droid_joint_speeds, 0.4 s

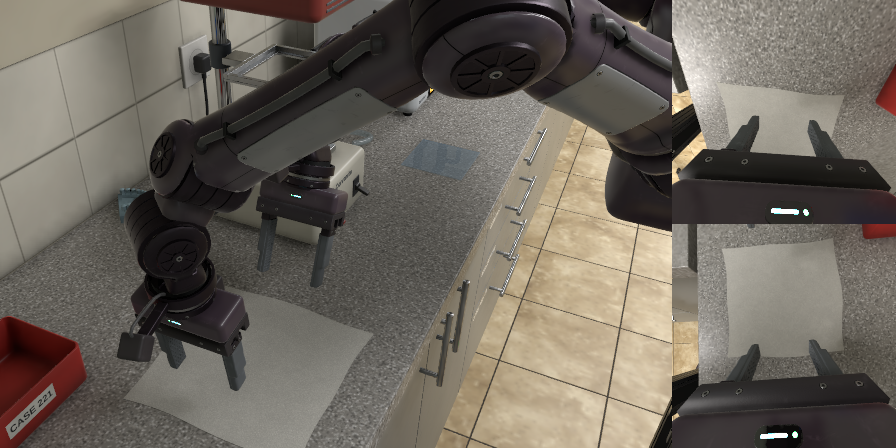R joints 100 -16 -117 60 -42 26 -93, 497 241 82, -2 41 -91, 100 4 0, 70. L joints -43 136 4 89 -35 38 40, 496 440 84, 0 -14 -99, 100 4 0, 70. Torso joints 794. Camera 144 852 647, 35 -74 -57, -90 -43 2

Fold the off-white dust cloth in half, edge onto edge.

[-0.03, -0.04, -0.01, -0.08, 0.00, 0.03, 0.01, 0.36, -0.03, 0.01, 0.00, -0.02, 0.02, 0.00, -0.03, 0.36, 0.000]
